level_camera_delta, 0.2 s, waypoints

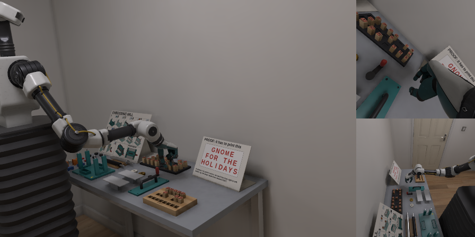R -90 504 1421, 5 100 -4, 66 0 75, 10, tips 15 29 124, 15 64 125, 6 44 74, -10 40 66, -22 39 59. Base. Camera 595, -2 20 98, 100 8 0

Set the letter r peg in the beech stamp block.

R485500570502500501501t500500500i500501500m500500499r500500500l501500499 B500500500
